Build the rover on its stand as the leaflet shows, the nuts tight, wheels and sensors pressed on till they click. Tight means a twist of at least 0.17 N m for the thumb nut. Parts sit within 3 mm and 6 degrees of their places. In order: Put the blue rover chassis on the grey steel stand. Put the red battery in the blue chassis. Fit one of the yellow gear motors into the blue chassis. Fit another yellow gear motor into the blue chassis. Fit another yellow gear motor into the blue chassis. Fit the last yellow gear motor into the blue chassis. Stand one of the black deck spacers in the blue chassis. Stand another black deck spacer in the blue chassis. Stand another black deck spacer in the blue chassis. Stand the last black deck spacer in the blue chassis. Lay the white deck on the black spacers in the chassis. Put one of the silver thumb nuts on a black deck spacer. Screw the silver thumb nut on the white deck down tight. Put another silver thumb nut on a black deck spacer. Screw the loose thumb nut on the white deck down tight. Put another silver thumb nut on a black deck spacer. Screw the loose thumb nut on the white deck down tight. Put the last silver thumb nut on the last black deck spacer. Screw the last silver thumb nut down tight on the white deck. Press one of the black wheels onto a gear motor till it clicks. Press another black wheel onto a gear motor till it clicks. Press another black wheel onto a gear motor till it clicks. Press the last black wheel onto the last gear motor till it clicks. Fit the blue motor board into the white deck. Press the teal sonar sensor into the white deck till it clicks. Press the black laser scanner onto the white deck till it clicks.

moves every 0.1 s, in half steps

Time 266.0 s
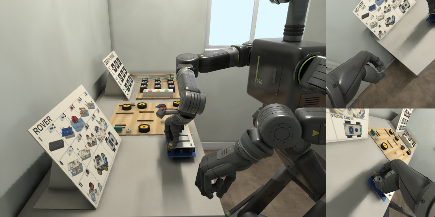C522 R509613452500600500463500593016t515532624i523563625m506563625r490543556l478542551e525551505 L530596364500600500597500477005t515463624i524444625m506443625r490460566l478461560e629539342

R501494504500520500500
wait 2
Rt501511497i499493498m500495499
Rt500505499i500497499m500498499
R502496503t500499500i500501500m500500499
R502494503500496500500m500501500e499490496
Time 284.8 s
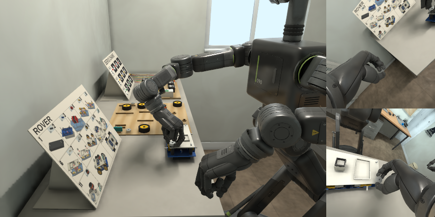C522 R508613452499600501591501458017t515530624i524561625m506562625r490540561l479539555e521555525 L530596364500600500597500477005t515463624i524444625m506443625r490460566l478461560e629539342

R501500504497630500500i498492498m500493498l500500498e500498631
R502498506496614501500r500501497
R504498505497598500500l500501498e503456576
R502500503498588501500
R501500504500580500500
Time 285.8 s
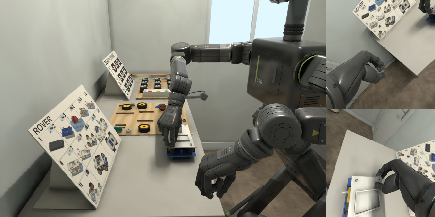C522 R509613452501600500450501413016t515531624i524562626m506563626r490542556l478541551e522546551 L530596364500600500597500477005t515463624i524444625m506443625r490460566l478461560e629539342

R502500503501590502500
R502500503501604502500t502511497r500501500
R502500503501620502500
R502500503501630502500e497536388
R502500503502632503500
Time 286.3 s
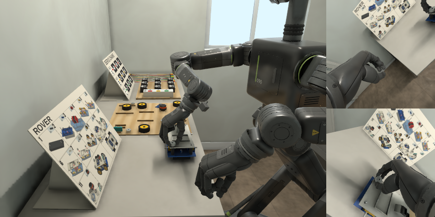C522 R509613452501600499400501492016t516531624i524562626m506562625r490543556l478542551e521554536 L530596364500600500597500477005t515463624i524444625m506443625r490460566l478461560e629539342

R504500502504632502500e510516376
R504500502503630500500e513478376
R502498503503630500500e515446382
R502498503503624500500e521472403
R502498503503602500500t500512496m500494497e522498430
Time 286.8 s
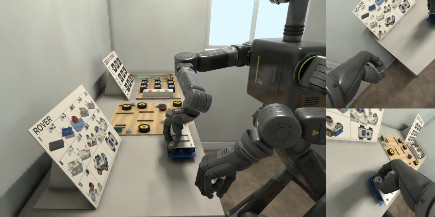C522 R509613452500600499439500579016t516530624i524561626m506561625r490543556l478542551e524551509 L530596364500600500597500477005t515463624i524444625m506443625r490460566l478461560e629539342

R502498503502570499500e516502455
R502498503500536500500
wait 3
Rt501512497i499493498m500495498
R503496500t500505499i500497499m500498499
Rt500499500i500501500m500501500
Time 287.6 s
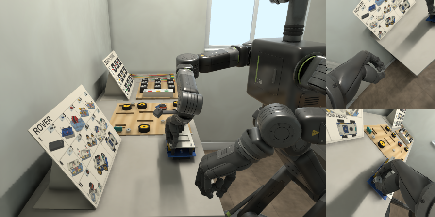C522 R509613452500600500468500595016t515530624i524561626m506561625r490543556l478542551e526551504 L530596364500600500597500477005t515463624i524444625m506443625r490460566l478461560e630540342

R501494502500494500500t500499500
R502492503500474500500t500498500i499501500m500501500
R502492503500448500500t500498500i499502500m500502500
R502490503500414500500t500496500i500503500m500504500
R500490503500388500500t500496500i500507499m500506500r500499502l501498502e478474567
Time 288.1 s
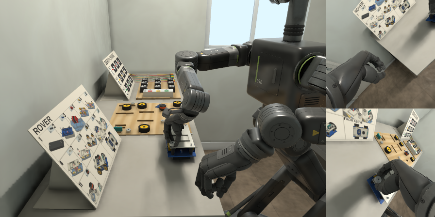C522 R509612452500600500439500579023t515527624i523565626m506565625r490543556l478542551e524548508 L531596364500600500597500477005t515463624i524444625m506443625r490460566l478461560e629539342

R501492504500374500500i500506499r500498506l501497503e478470586
R501496504499370498500i500503499r500499504l500498505e480464596
R502498503499370498500
R502498503499370498500i500499500m501500500r500500502l501500503e493470609
R502498503497370500500l501500502
